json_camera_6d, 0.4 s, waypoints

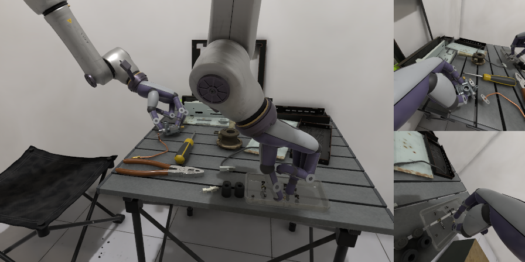R 161 106 481, 9 95 29, 95 -17 25, 0, tips 16 34 137, 23 63 138, 5 33 80, -11 28 70. L -80 -15 770, 20 95 -23, -95 13 -28, 30, tips 17 -29 136, 24 -73 137, 6 -78 137, -11 -28 70. Camera 320, -1 -91 -40
{"right": {"position": [0.161, 0.106, 0.481], "rotation": [-0.286, -0.252, 0.925, 0.954, -0.170, 0.249], "gripper": 0.000, "thumb": [0.016, 0.034, 0.137], "index": [0.023, 0.063, 0.138], "middle": [0.005, 0.033, 0.080], "ring": [-0.011, 0.028, 0.070]}, "left": {"position": [-0.080, -0.015, 0.770], "rotation": [0.234, -0.272, -0.933, -0.952, 0.128, -0.277], "gripper": 0.030, "thumb": [0.017, -0.029, 0.136], "index": [0.024, -0.073, 0.137], "middle": [0.006, -0.078, 0.137], "ring": [-0.011, -0.028, 0.070]}}

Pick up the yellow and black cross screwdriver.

{"right": {"position": [0.161, 0.060, 0.461], "rotation": [-0.286, -0.251, 0.925, 0.953, -0.170, 0.249], "gripper": 0.000, "thumb": [0.016, 0.037, 0.137], "index": [0.023, 0.064, 0.138], "middle": [0.005, 0.036, 0.093], "ring": [-0.011, 0.029, 0.084]}, "left": {"position": [-0.081, -0.010, 0.769], "rotation": [0.231, -0.277, -0.932, -0.953, 0.126, -0.274], "gripper": 0.015, "thumb": [0.013, -0.049, 0.130], "index": [0.025, -0.068, 0.136], "middle": [0.004, -0.062, 0.131], "ring": [-0.011, -0.028, 0.071]}}
